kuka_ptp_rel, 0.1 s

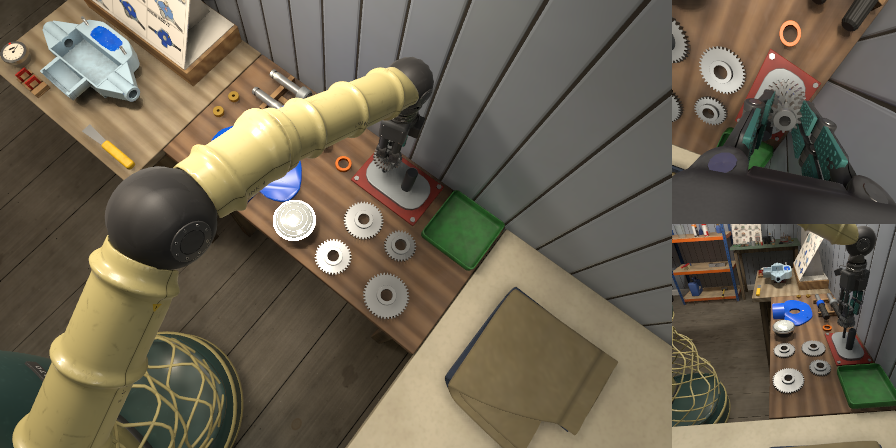R joints 119 -10 -16 58 21 -63 67, 979 -193 158, 0 0 -100, 97 25 0, 35. Torso joints 605. Camera 539 -383 1030, 24 19 -95, 63 -78 0

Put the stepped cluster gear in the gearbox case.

PTP_REL {A1 -0.56, A2 0.01, A3 0.08, A4 0.12, A5 0.03, A6 0.69, A7 -0.03}
GRIP(0.0)
